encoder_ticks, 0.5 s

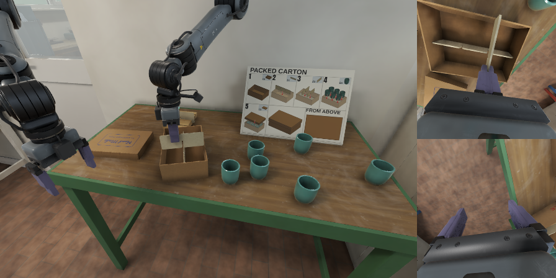R joints -26 13 -16 98 -12 -69 -16, 228 -199 132, 0 0 -100, -73 69 0, 94. L joints -18 23 -53 97 4 -68 -49, 138 85 127, 0 0 -100, 98 -19 0, 2. Torso joints 786. Base. Camera 679 31 484, -78 25 -57, 32 95 -2
1755,2195,1866,3163,1915,1259,1869,94,1842,2308,1442,3155,2096,1270,1496,2,786,0,0,2048

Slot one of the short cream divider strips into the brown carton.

1754,2195,1867,3163,1915,1259,1869,94,1859,2264,1450,3033,2099,1349,1477,0,786,0,0,2048
